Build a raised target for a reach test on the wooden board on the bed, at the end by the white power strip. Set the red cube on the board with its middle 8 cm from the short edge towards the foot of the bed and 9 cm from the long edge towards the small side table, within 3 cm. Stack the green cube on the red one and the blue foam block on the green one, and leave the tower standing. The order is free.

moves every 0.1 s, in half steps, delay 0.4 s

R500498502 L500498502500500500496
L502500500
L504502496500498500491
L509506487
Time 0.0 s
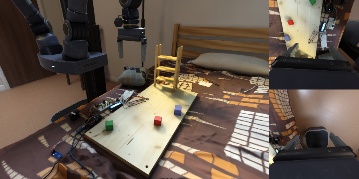C527 R326533413500600500418500558110e324440483 L495542408500600500418500558110e445435445

L516510478500496500496
L523516470500494500500
L529522463498494500496
L536528454498492500500
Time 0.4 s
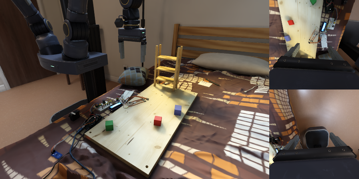C527 R326533413500600500418500558110e324440483 L496542406500600500418500557101e447436443

L539532448500492500495
L543538442500490498500
L542544440498490498496
L544548439498488500500
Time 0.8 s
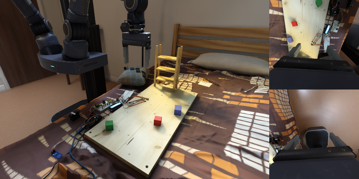C527 R326533413500600500418500558110e324440483 L502547398500600500415500553093e453441437

L544552439500488500495
L543558442500488498500
L537562446498490498496
L534566453498490498500
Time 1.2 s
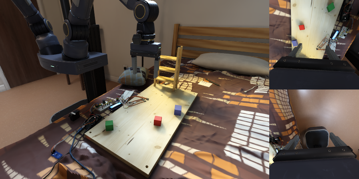C527 R326533413500600500418500558110e324440483 L513558384499600500411499546079e462452426

L528566461498490500496
L521564470498490500500
L516562480500490498495
L509554489500492498500
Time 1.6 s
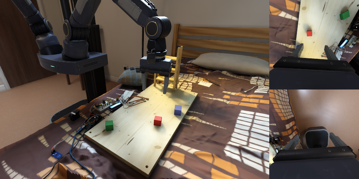C527 R326533413500600500418500558110e324440483 L520570374500600500408500540075e470467416

L505544493498494498496
L504532498
L500520502500498500500
L500508502
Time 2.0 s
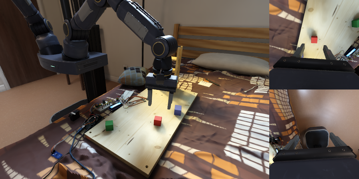C527 R326533413500600500418500558110e324440483 L523584368500600500406500533062e473480410

hold
hold
hold
hold
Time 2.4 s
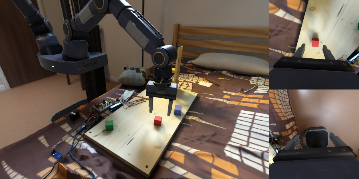C527 R326533413500600500418500558110e324440483 L523588368500600500405500532062e474484409

hold
L498496504
hold
hold
L500498502
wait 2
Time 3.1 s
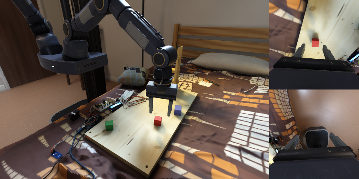C527 R326533413500600500418500558110e324440483 L523588368500600500405500532062e474483410

L498502502
L496508504
L496518504
L496526504
L496530502
L496532502
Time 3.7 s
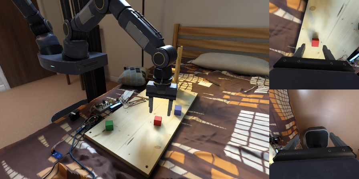C527 R326533413500600500418500558110e324440483 L523589369500600500405500532062e475484409

L498532502
L498528502
L498520502
L500510502
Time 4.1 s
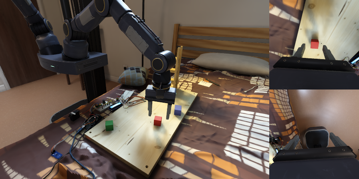C527 R326533413500600500418500558110e324440483 L523595369500600500405500532062e475488408

L500504502
hold
L498498502498498500496
hold
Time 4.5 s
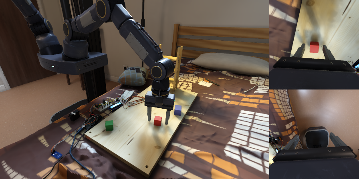C527 R326533413500600500418500558110e324440483 L522600369500600500405500532062e476491408

L500498502500500500500
hold
hold
L498498502500500500496
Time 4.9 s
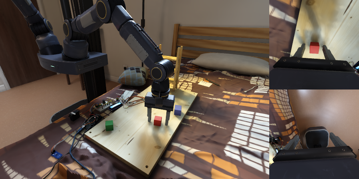C527 R326533413500600500418500558110e324440483 L522600369500600500405500531062e476491408

hold
L500496502500500500496
L500496502
L500498502500500500496
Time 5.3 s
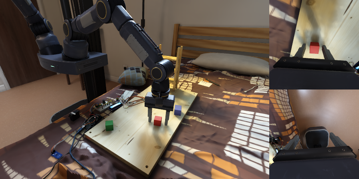C527 R326533413500600500418500558110e324440483 L523600369500600500405500531054e476491408

hold
L500498502500500500496
hold
L500498502498500500496
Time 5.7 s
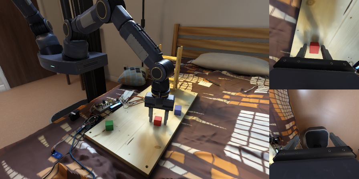C527 R326533413500600500418500558110e324440483 L522600369500600500405500531046e476491408

L498498502
L498498502500500500496
hold
L500498502500500500496
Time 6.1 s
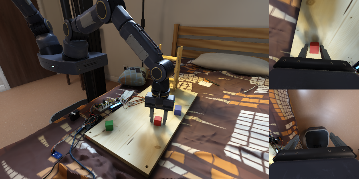C527 R326533413500600500418500558110e324440483 L523600369500600500405500531038e476491408

hold
L500498502500500500496
hold
L498498502500500500496
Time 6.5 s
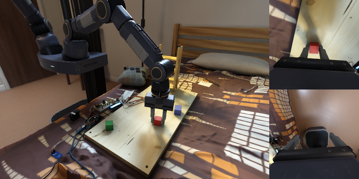C527 R326533413500600500418500558110e324440483 L522600369500600500405500531030e476491408

hold
L498498502500500500505
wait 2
L500492502
L498484500
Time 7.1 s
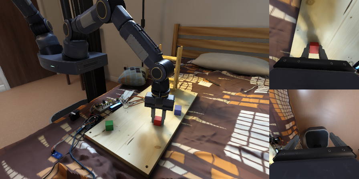C527 R326533413500600500418500558110e324440483 L522600369500600500405500531029e476491408

L493472493
L487466485
L479462472
L468466461
L461472450
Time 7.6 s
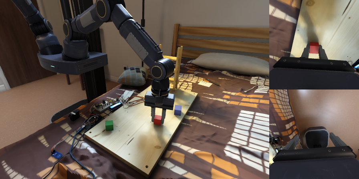C527 R326533413500600500418500558110e324440483 L522598368500600500405500531029e475489408

L456482442
L454492440
L452500438
L457512448
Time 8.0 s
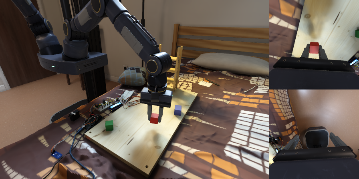C527 R326533413500600500418500558110e324440483 L516591360500600500405500531029e471486405

L461520453
L470528465498500500500
L480530476
L491524489
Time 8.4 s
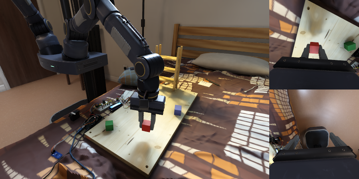C527 R326533412500600500418500558110e324440483 L506592347500600500405500531029e466490399

L496516496
L498506502
hold
L500498502
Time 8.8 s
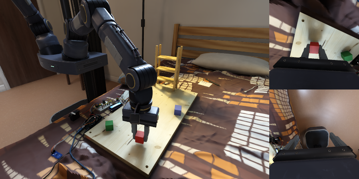C527 R326533412500600500418500558110e324440483 L502597342500600500405500531029e464496396

hold
hold
hold
L500498502
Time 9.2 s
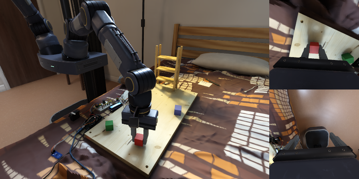C527 R326533413500600500418500558110e324439483 L502599342500600500405500531029e464497396

L500500502
L498502502
L498504502
hold
L500502502
L500502502
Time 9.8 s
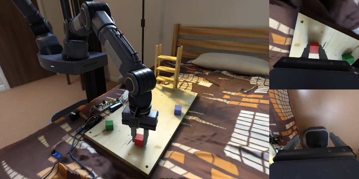C527 R326533413500600500418500558110e324440483 L502599342500600500405500531029e464498396

L500504502
L500498502
hold
hold
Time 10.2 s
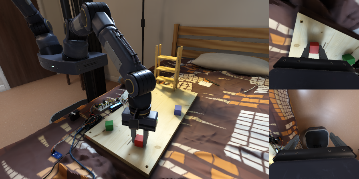C527 R326533413500600500418500558110e324440483 L502600342500600500405500531029e464498396

hold
hold
hold
L500498502500500500533
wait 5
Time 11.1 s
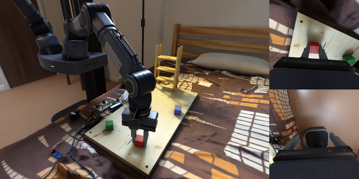C527 R326533413500600500418500558110e324440483 L502600342500600500405500531036e464499396

hold
hold
L498492500
L498484500
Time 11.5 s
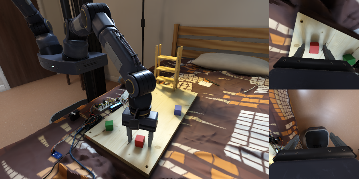C527 R326533413500600500418500558110e324440483 L502600342500600500405500531062e464499396

L498474502
L500464504
L498452504
L493444507
L483440514500498500500
L472440521500494500500
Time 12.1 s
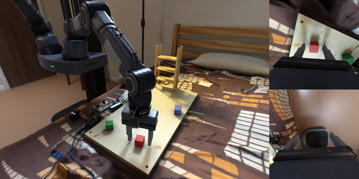C527 R326533412500600500418500558110e324440483 L502597342500600500405500531062e464495396

L457452532500488500500
L444468542500484500500
L436486548500480500500
L436496548500478500500
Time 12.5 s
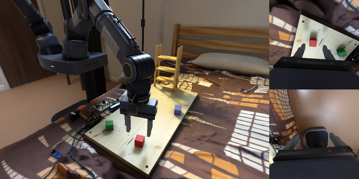C527 R326533413500600500418500558110e324440483 L500586343500600500405500530062e461483399

L436504546502474500500
L440510544502472500500
L446516539500474502500
L457520534500476502500
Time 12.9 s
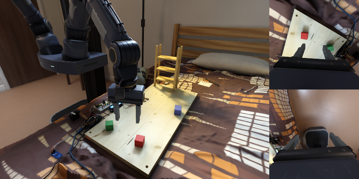C527 R326533413500600500418500558110e324440483 L486581353500600499401501516062e455469403

L468524525500478500500
L475526516500482500500
L487520511500488500500
L494514505500492500500
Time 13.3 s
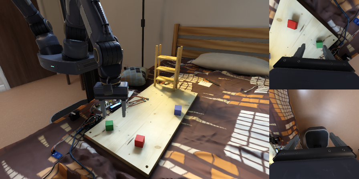C527 R326533413500600500418500558110e324440483 L475584361500600500400500497062e450465403

hold
L500500502
hold
L500498502
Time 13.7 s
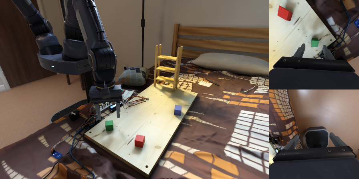C527 R326533412500600500418500558110e324440483 L472588363500600500401500488062e448466402

hold
L498502502
L498506502
L500516502
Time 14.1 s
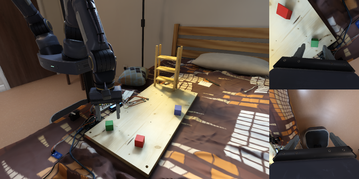C527 R326533413500600500418500558110e324440483 L472589363500600500401500487062e448466401

L500522502
L500528502
L500528500
L500528500
L500524502500498500500
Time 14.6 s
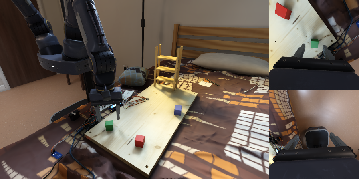C527 R326533413500600500418500558110e324440483 L472592363500600500401500487062e449469400

L500518504
L500510502
L500504500
hold
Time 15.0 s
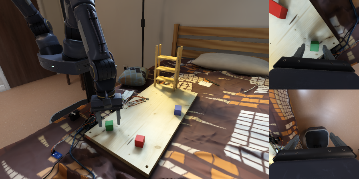C527 R326533413500600500418500558110e324440483 L472599363500600500401500486062e450473398

L500498502
L500496502500500500496
hold
hold
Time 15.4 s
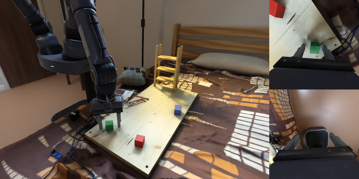C527 R326533413500600500418500558110e324440483 L472600363500600500401500486062e450475397

hold
L500498502498500500496
hold
L498498502500500500496
L498498502
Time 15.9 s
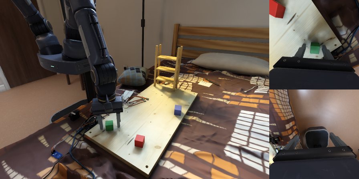C527 R326533413500600500418500558110e324440483 L472600363500600500401500486058e450474397

L500498502500500500496
L500498502
L500498502500500500496
hold
